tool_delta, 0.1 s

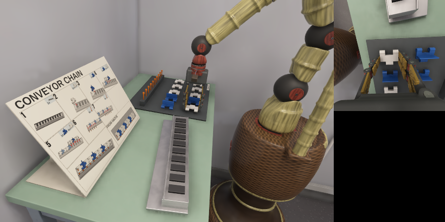R 152 443 825, 0 100 0, -97 0 23, 57. Camera 485, 3 51 86, 100 -6 0

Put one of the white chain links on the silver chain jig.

R502500467500500500488
